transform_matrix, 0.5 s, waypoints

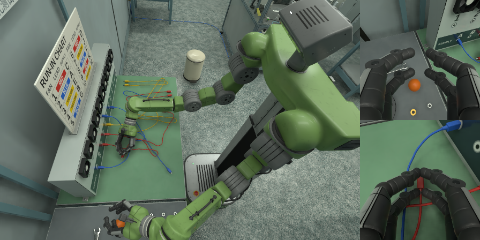R 645 24 31, 22 76 -61, 96 -28 0, 0, tips 18 -4 147, 18 7 148, -18 9 147, -18 -7 146. L 619 348 217, 78 -28 -56, -34 -94 0, 15, tips 18 16 146, 18 -16 147, -18 -16 147, -18 16 146. Base. Camera 473 432 941, -13 -55 -82, -99 7 11
right matrix: 0.167 0.960 0.223 0.645 0.583 -0.279 0.763 0.024 0.795 0.003 -0.606 0.031; gripper: 0.000; thumb: 0.018 -0.004 0.147; index: 0.018 0.007 0.148; middle: -0.018 0.009 0.147; ring: -0.018 -0.007 0.146
left matrix: 0.530 -0.337 0.778 0.619 -0.187 -0.941 -0.281 0.348 0.827 0.003 -0.562 0.217; gripper: 0.015; thumb: 0.018 0.016 0.146; index: 0.018 -0.016 0.147; middle: -0.018 -0.016 0.147; ring: -0.018 0.016 0.146
base: 0.000 0.000 0.000

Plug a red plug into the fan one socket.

right matrix: 0.271 0.920 0.284 0.648 0.594 -0.392 0.703 0.064 0.757 -0.022 -0.652 0.111; thumb: 0.018 0.011 0.140; index: 0.018 -0.015 0.137; middle: -0.018 -0.009 0.138; ring: -0.018 0.011 0.137
left matrix: 0.528 -0.336 0.780 0.620 -0.186 -0.942 -0.279 0.348 0.828 0.002 -0.560 0.217; thumb: 0.018 0.016 0.147; middle: -0.018 -0.017 0.147
base: 0.000 0.001 0.000
